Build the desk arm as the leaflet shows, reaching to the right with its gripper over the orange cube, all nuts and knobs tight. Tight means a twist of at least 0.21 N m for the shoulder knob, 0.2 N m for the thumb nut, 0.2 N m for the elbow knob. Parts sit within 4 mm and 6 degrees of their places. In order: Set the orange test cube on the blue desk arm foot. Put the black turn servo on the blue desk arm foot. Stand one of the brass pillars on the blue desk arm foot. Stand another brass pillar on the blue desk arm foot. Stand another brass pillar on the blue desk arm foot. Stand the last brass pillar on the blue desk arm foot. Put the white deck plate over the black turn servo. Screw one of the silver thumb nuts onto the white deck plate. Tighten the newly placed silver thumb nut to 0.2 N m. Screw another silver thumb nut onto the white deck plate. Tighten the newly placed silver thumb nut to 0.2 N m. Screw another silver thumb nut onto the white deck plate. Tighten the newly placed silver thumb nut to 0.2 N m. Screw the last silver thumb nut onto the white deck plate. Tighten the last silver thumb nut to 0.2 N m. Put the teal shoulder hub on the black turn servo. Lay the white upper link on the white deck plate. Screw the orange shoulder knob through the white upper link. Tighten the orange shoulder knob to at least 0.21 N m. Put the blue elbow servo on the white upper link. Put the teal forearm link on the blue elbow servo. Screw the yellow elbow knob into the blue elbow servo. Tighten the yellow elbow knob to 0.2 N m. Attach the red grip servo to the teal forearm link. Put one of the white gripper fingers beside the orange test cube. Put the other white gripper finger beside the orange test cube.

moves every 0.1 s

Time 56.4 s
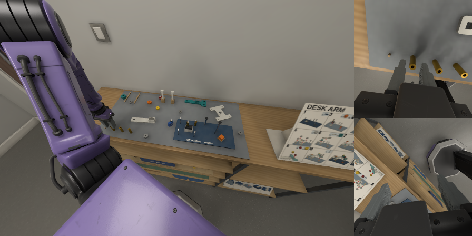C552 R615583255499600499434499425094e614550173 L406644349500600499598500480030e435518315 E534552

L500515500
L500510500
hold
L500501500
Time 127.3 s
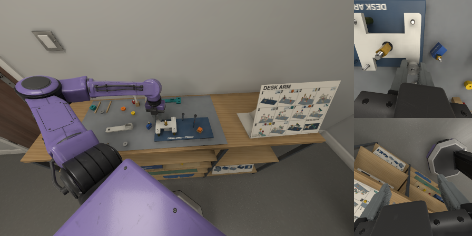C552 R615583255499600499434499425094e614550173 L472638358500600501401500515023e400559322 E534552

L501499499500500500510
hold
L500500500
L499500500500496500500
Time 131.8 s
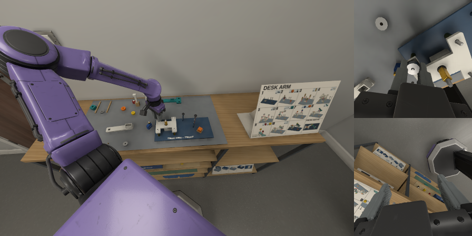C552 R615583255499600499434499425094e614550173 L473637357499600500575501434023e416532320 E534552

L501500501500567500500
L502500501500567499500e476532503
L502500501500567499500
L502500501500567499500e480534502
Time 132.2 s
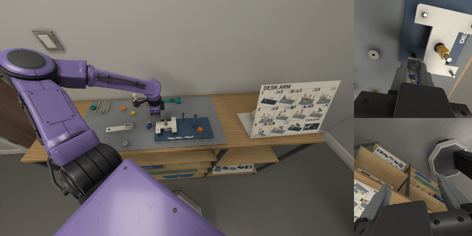C552 R615582255499600499434499425094e614550173 L473637357498600501494500400023e408542322 E534552

L502500500499567499500
L502500500499568499500e484532501
L502500500499564499500
L502500500500546500500
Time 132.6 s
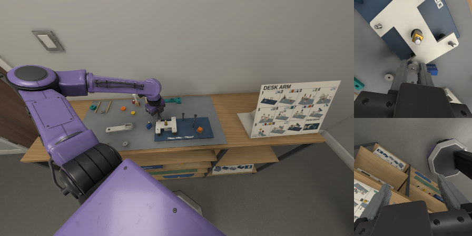C552 R615582255499600499434499425094e614550173 L472637357499600501431500428023e403553322 E534552

hold
L501500499500509500500
L501500500
hold
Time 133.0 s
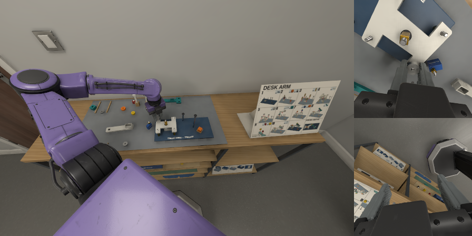C552 R615583255499600499434499425094e614550173 L472637357499600501413500451024e402554322 E534552

hold
L501500500500501499515
L501500500500501499509e497505499
Le497505499
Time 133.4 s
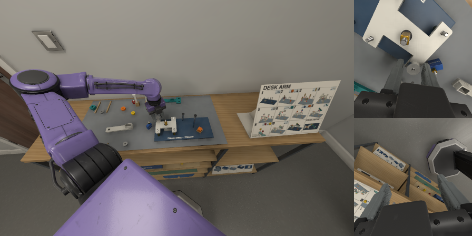C552 R615583255499600499434499425094e614550173 L472637357500600501412501452033e401555322 E534552

L500500499
L500498499
L501488499
L500477501500498500508
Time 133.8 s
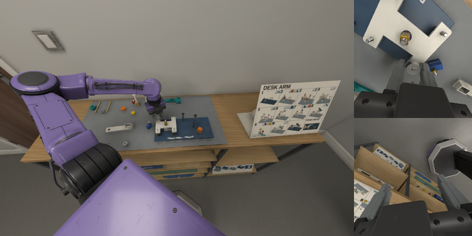C552 R615582255499600499434499425094e614550173 L472636357500600501412501452033e401555322 E534552

L498468509500488500500e501483494
L495468519500474501500e505479496
L492482531500459501500
L490500539499449500500
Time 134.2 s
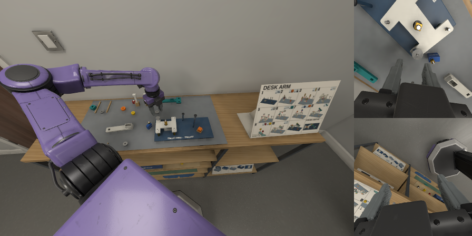C552 R615582255499600499434499425094e614550174 L471626362500600501427501432041e403549321 E534552

L489517544500443500500e525483514
L490524544500443500500e527489517
L492530537501452500500
L493534528501464500500
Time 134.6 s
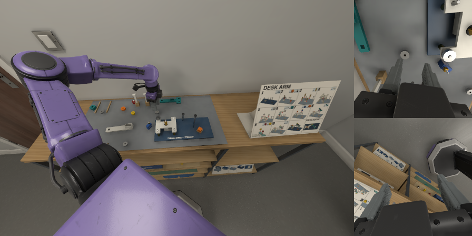C552 R615582255499600499434499425094e614550173 L468633377499600500484500401041e412544326 E534552

L496531516501478500500
L498524508
L499514502
hold
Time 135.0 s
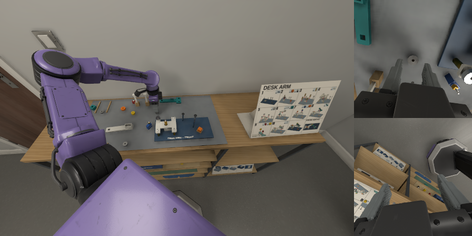C552 R615582255499600499434499425094e614550173 L468642381499600500504500400041e417545329 E534552

hold
hold
hold
L500511500
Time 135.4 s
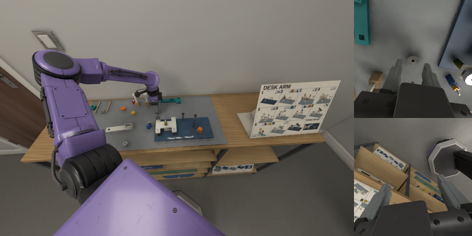C552 R615582255499600499434499425094e614550173 L468643381499600500503500400041e416546329 E534552

L500522500
L499527500
L499524501
L500514501e501508504
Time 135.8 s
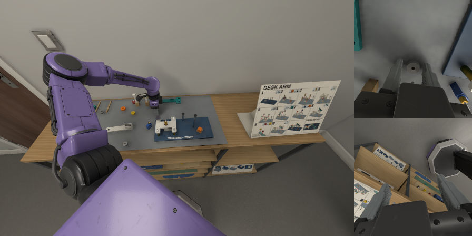C552 R615582255499600499434499425094e614550173 L467650381499600500503500400041e419548332 E534552

L500507500
hold
hold
hold
L500499500500499500460
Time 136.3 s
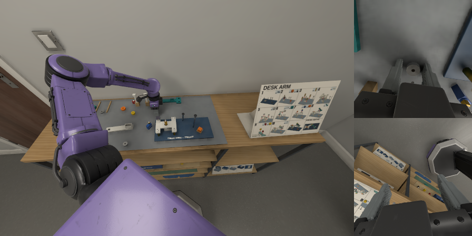C552 R615583255499600499434499425094e614550173 L467652381499600500503500400041e418550332 E534552

hold
hold
hold
L500498500
L500488500
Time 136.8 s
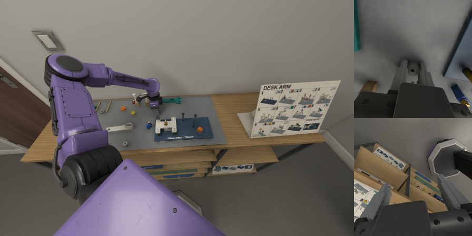C552 R615583255499600499434499425094e614550173 L467652381499600500504500400024e418549332 E534552

L500476499
L500471499
L501473499
L501484500
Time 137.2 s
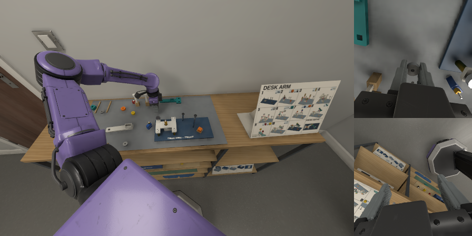C552 R615582255499600499434499425094e614550173 L468644381499600501504501400024e416546330 E534552

L500492500
hold
hold
L500500500
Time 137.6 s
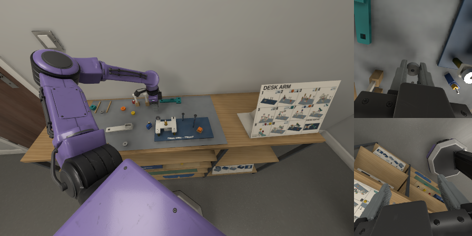C552 R615583255499600499434499425094e614550173 L467642381499600500504500400024e416545329 E534552

L500498500
L500486500
L501472499500499500500e492493491
L504457495500494500500
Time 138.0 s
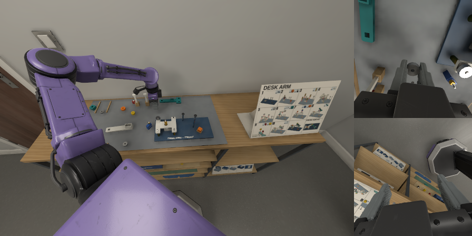C552 R615583255499600499434499425094e614550173 L468636381499600501505501400024e415544328 E534552

L508452488500485500500
L517458476500467500500
L525471464499451500500
L531485456499439500500e530454481
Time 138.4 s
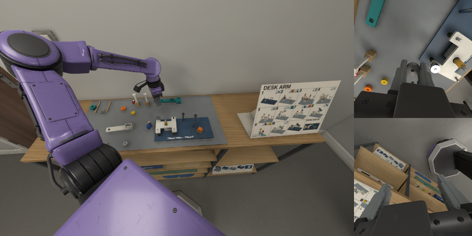C552 R615582255499600499434499425094e614550173 L473623374499600501536501407024e417533322 E534552

L533493454499435500500e536456480
L533497453499433500500e542458478
L532499453499433499500e548460474
L532499453500433499500e551463471
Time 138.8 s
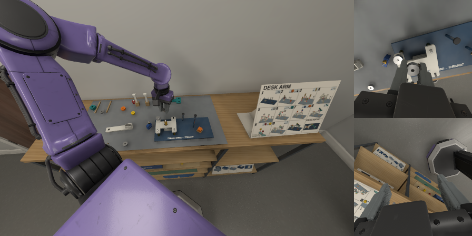C552 R615582255499600499434499425094e614550173 L485621356499600500595501469024e431518314 E534552

L532501454500434499500e553468469
L531506455500436499500e555475470
L528513459499442499500e554483474
L520521470499458499500e544493487
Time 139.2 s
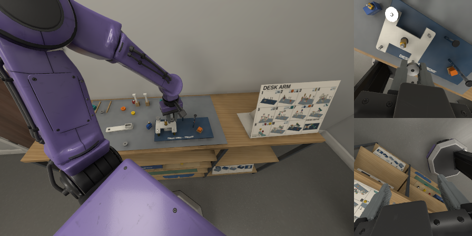C552 R615583255499600499434499425094e614550174 L495624342500600500591500540024e449508303 E534552

L511525483499475500500e531501500
L504523494
L501517498
L500509499
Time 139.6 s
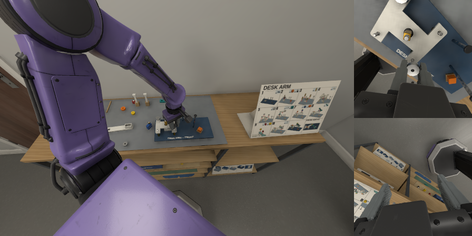C552 R615582255499600499434499425094e614550173 L497631339500600499585501553024e458509303 E534552

L500504499
hold
hold
hold
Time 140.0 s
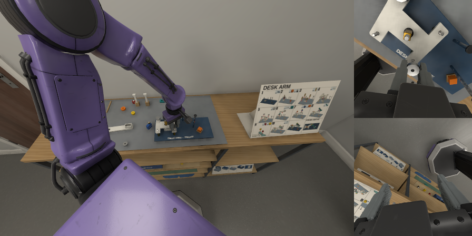C552 R615583255499600499434499425094e614550173 L497632339500600499585501553024e459509304 E534552

L499502500
L499505500
L499508500
L500510501
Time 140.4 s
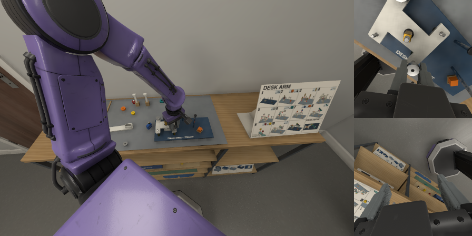C552 R615582255499600499434499425094e614550173 L497634339500600499585501553024e460510305 E534552

L500508501
L500504500
L500501500501500499500
hold
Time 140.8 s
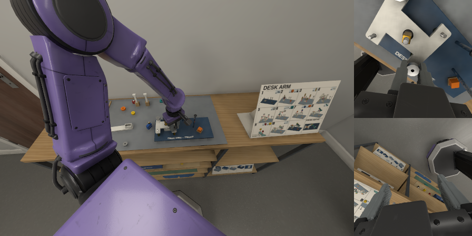C552 R615583255499600499434499425094e614550173 L497635339500600499585500553024e461511306 E534552

hold
hold
L500504500
L500507500500504500500
L499507500500523500500
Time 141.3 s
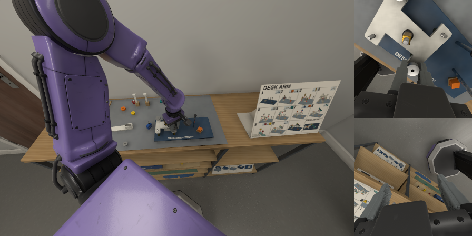C552 R615582255499600499434499425094e614550173 L497636339501600499585500552023e461511307 E534552

L499504500500546500500
L500501501500564500500e470510520
L499501500500570500500
L499501500500571500500
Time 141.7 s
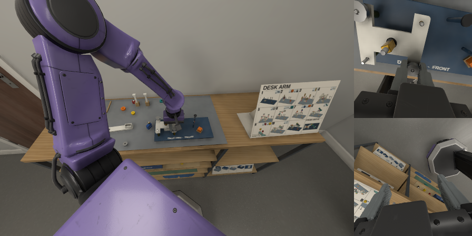C552 R615583255499600499434499425094e614550173 L497637339500600499600500492023e453514312 E534552

L499501500500571500500e464518523
L499501500500572501500
L499501500500572500500e464525522
L499501500500571500500
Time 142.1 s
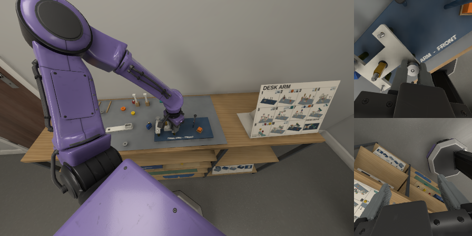C552 R615583255499600499434499425094e614550173 L497637338499600500559500419023e441520320 E534552

L499501500500571500500e467529519
L499501501500571500500
L499501501500571500500e472530516
L499500501500571500500
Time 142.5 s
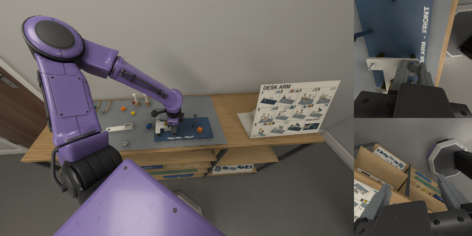C552 R615583255499600499434499425094e614550173 L496637338499600500478500403023e431529326 E534552

L499500501500571500500e477529511
L499500501500571500500
L499500501500571500500
L499501501501571500500e485525508
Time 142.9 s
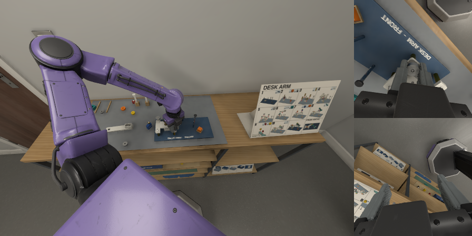C552 R615582255499600499434499425094e614550173 L495637338500600501412500453023e424538330 E534552

L499501501501572500500
L499500501500571500500
L499500501500567500500e490520504
L499500501500547500500
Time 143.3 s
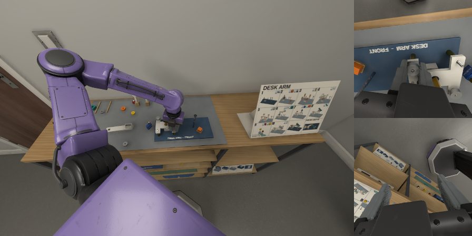C552 R615583255499600499434499425094e614550173 L495637339500600501406500535023e420546332 E534552

L499500501500525500500
hold
hold
hold
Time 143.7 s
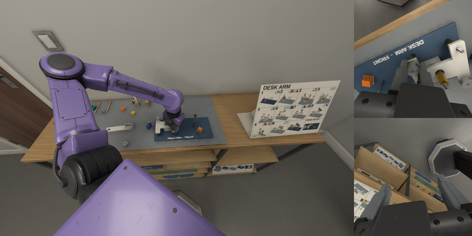C552 R615583255499600499434499425094e614550174 L495637339501600500416500555023e419548332 E534552

L500500501500499500514
L500500501500499500510
hold
L500500500
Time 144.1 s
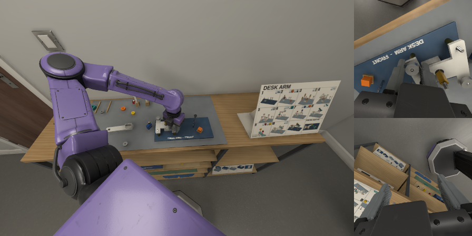C552 R615583255499600499434499425094e614550173 L495637339501600500416500554033e419548332 E534552

L500500500500496500500
L500500500500477500500
L500500500500454500500
L500500500500437500500e508483496
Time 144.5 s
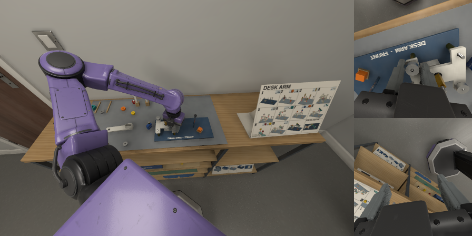C552 R615583255499600499434499425094e614550173 L495637339501600501406500534033e420546332 E534552

L500499499500431500500
L500499499500430500500
L500499500500430500500e514476493
L500500500500430500500e516477493
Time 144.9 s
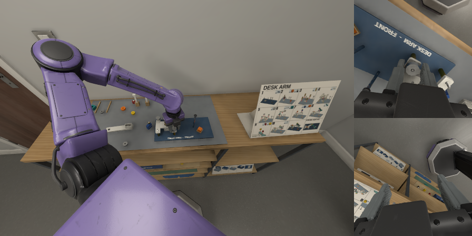C552 R615582255499600499434499425094e614550173 L495637338500600501412500453033e424538329 E534552

L500500500500430500500
L500500500500430500500e520475490
L500500500500430500500
L500500500500430500500e524475487
